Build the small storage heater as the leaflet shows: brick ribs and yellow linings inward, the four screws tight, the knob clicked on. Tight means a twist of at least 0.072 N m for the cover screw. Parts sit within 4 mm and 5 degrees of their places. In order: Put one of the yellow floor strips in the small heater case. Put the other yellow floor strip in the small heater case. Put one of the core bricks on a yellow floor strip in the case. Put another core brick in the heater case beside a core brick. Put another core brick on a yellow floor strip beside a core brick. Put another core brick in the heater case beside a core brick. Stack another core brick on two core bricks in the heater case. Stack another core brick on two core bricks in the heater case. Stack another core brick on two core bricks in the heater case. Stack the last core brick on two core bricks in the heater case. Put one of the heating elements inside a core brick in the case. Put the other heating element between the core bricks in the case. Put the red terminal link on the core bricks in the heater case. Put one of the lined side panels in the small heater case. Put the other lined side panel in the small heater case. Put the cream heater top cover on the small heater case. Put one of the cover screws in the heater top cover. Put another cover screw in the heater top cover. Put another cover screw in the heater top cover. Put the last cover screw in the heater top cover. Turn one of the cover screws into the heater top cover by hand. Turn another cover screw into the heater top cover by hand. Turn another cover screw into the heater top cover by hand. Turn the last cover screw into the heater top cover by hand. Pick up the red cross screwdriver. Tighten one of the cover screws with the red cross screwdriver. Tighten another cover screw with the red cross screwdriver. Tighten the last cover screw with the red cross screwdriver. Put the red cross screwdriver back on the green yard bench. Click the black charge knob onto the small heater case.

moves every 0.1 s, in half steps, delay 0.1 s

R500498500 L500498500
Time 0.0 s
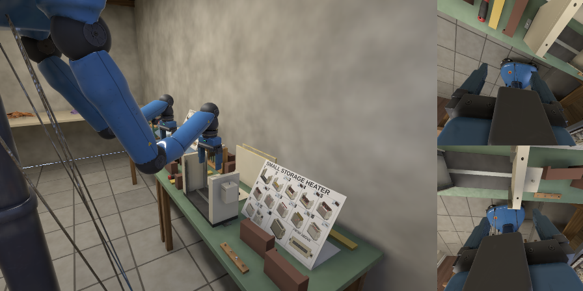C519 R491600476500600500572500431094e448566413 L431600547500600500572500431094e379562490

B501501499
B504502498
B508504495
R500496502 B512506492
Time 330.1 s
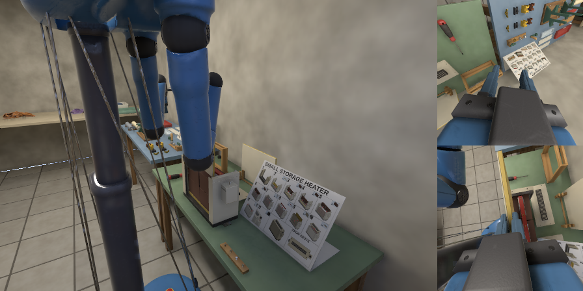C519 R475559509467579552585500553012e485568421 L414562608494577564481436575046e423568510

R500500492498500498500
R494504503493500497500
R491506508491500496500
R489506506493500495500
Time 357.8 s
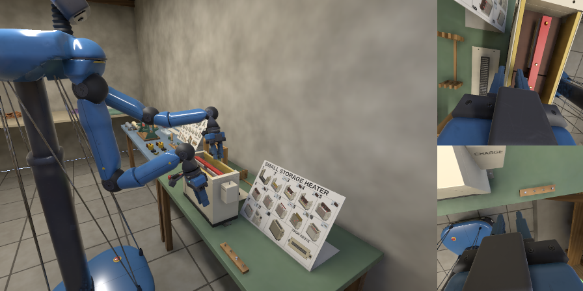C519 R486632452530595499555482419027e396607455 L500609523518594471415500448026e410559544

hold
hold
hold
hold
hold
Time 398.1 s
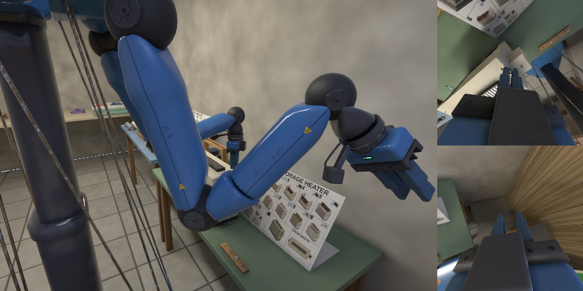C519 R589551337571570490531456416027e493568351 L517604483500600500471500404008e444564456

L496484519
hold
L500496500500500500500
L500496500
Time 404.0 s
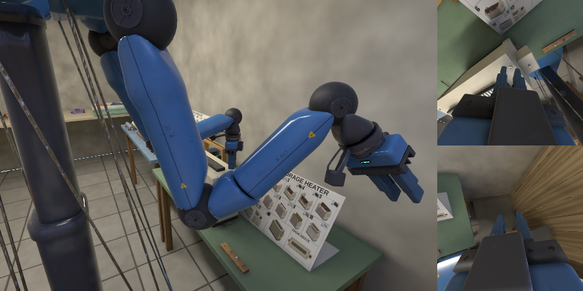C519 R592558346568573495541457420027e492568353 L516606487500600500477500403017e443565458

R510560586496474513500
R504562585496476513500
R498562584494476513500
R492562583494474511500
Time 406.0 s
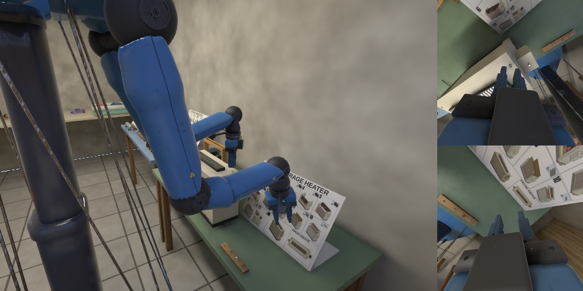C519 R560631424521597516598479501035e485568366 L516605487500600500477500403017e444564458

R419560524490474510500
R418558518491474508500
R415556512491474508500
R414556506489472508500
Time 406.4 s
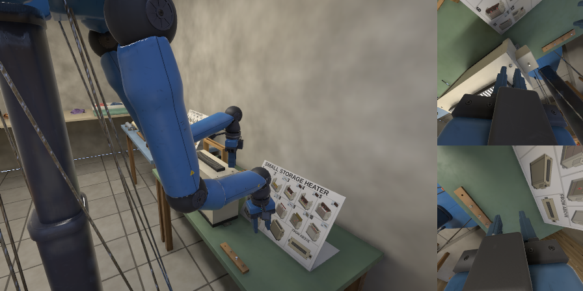C519 R542646431511599511597487523039e483569368 L516605487500600500477500403017e444564458

R413556501489472508500
R415554494489474508500
R427544490491476508500
R447528490493482505500
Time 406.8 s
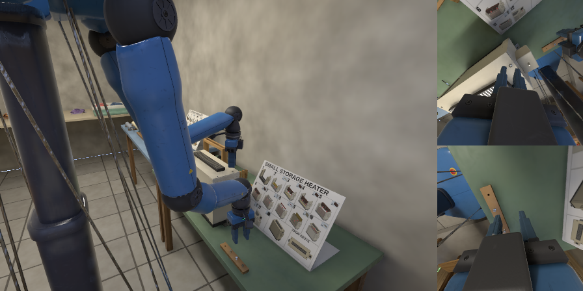C519 R521661432503600503589496545039e480569369 L516605487500600500477500403017e444564458

R470514494496490503500
R489504496
hold
R500494500
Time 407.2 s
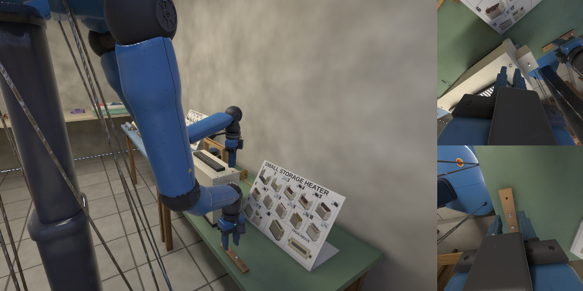C519 R513666430500600500585500553039e479569369 L515605487500600500477500403017e444564458

hold
hold
hold
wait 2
R504512497498500500481
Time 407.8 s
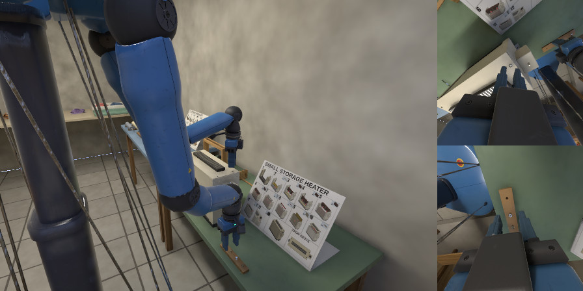C519 R513666430500600500585500553039e479569369 L515605487500600500477500403017e444564458

R505528493
R503524493
R500512498
hold
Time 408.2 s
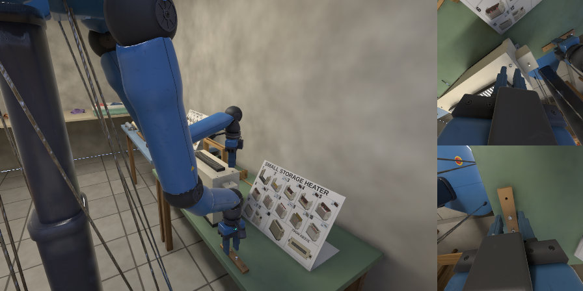C519 R514671429500600499585500553028e481568372 L516605487500600500477500403017e444564458

R500496500
R500496500500500500480
hold
hold
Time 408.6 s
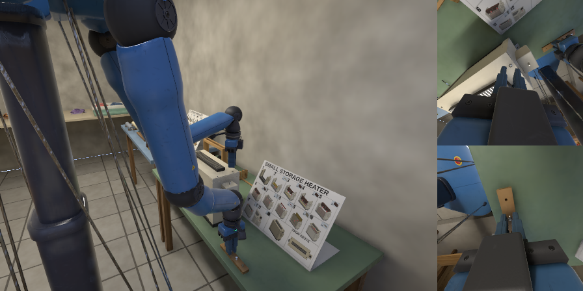C519 R514672429500600499585500553009e481568372 L515605487500600500477500403017e444564458

hold
hold
hold
R500486500
R500474500
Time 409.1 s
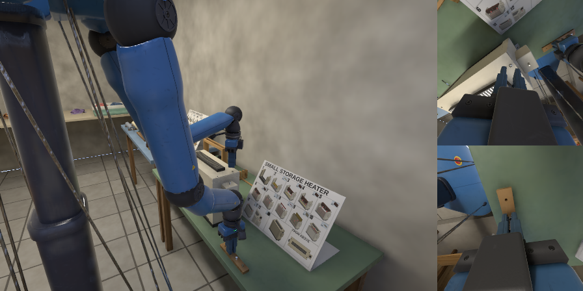C519 R514672430500600499585501553008e481568372 L516605487500600500477500403017e444564458

R500462500
R500456500
R500460498
R500468498
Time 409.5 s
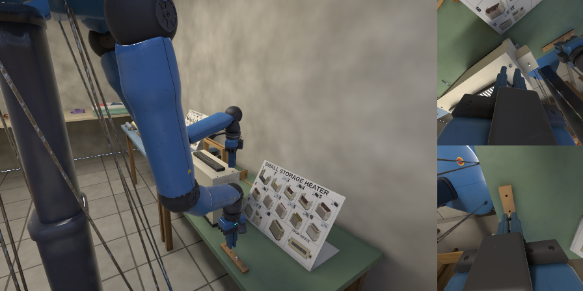C519 R514664429500600500585500553008e479569368 L516605487500600500477500403017e444564458

R500480500
hold
hold
hold
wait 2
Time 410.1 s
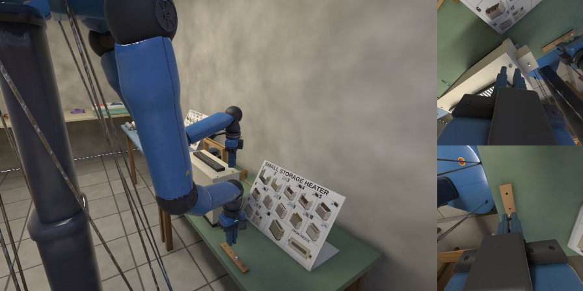C519 R514661429500600499585501553008e478569366 L516605487500600500477500403017e444564458

hold
R500482512500504500500 L491494516502496498500
R503464528500510500500 L479492537501490496500
R505440546500514500500 L461490562503482493500
R503422558500518500500 L446488580504474491500
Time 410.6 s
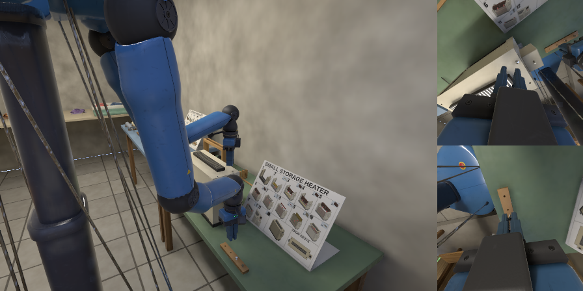C519 R514656433500600499587500549008e478569368 L512604492502600501483501402017e442565458

R500412561500522500500 L435486586506472491500
R497408558500524500500 L428486583507472493500
R492406554500524500500 L425484578507470493500
R487406551500524502500 L420484572509470492500
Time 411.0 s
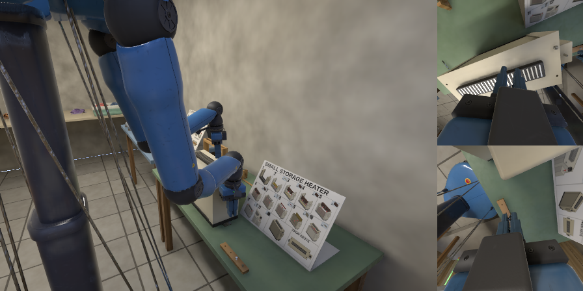C519 R514637447500600500594500533008e480568374 L498602511508599506504505400017e434567460

R484406552500526502500 L415482567511470492500
R478408555498528500500 L412480564509470492500
R473416560498532500500 L407480559509470494500
R468422565500536500500 L404480553511470494500
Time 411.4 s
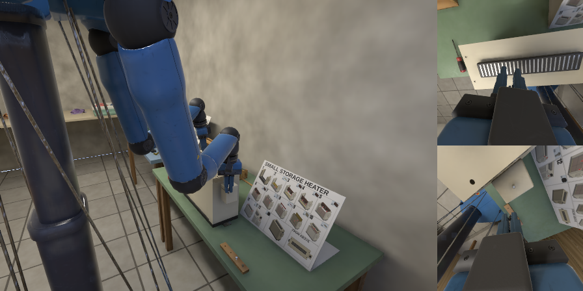C519 R510618459500600500599500512008e482565383 L479599526513598514528510404017e425568459

R460430567500540500500 L403478545511470494500
R458438565500540502500 L405478537511472496500
R465454550500530502500 L425480525510478498500
R477468531500520500500 L450486514506484499500
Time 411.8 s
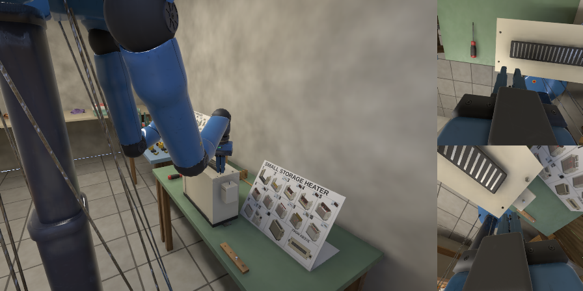C519 R502604473500600500599500483008e482559396 L458595536513596525548516414017e419570455

R490482514 L475490507
R498492502
hold
hold
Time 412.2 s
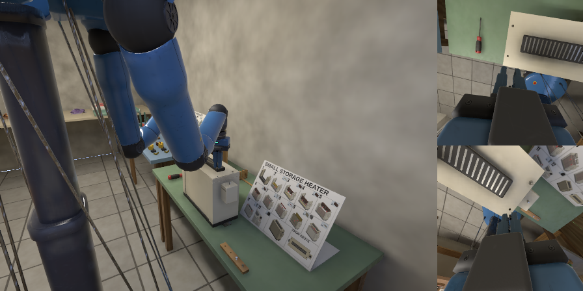C519 R500601476500600499597500477008e482557400 L453594537512596527552517417017e417570454

hold
hold
hold
hold
R500496500
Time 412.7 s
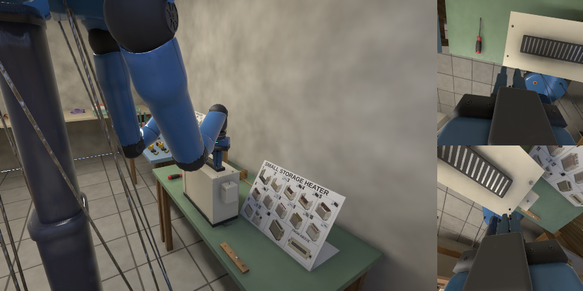C519 R500602476500600499597500478008e482557400 L453594537512596527552517417017e417570454

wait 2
R500506500500502500500
R500518498
R500524498502500500500
R500526498
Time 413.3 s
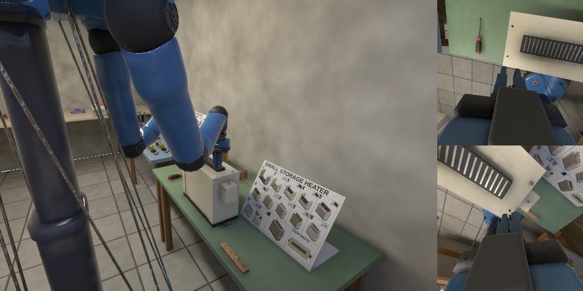C519 R500604476500600499597500477008e482557400 L453594537512596527552517417017e417570454

R500518498
R500506500
hold
hold
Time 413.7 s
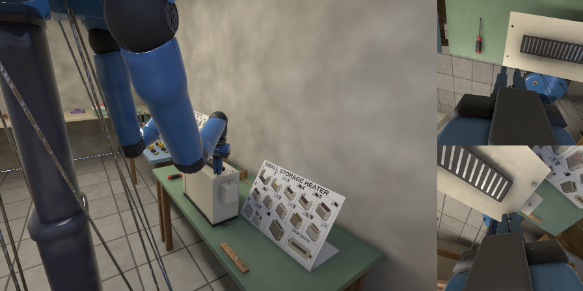C519 R500609476500600500597500477008e481558398 L454594537512596527552517417017e417570454

hold
hold
R500498500
R500500500
R500502500
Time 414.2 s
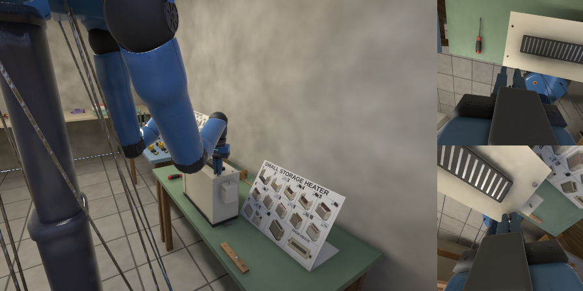C519 R500609476500600500597500477008e481558398 L453594537512596527552517417017e417570454

hold
hold
hold
R498504498
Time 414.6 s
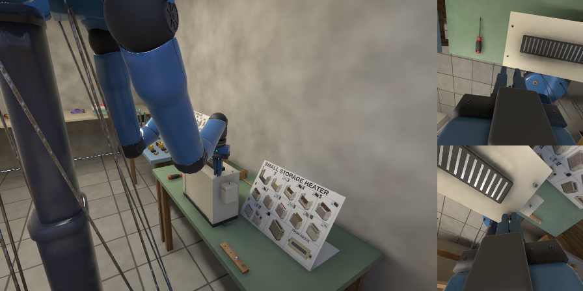C519 R500610476500600500597500477008e481558398 L453594537512596527552517417017e417570454

R500510498
R500506500
hold
hold
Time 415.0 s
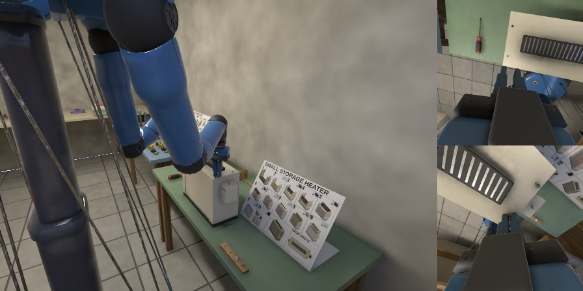C519 R499612476500600500597500477008e481558398 L453594537512596527552517417017e417570454

R500494502500500500515
R500494502500500500509
hold
hold
R500494498
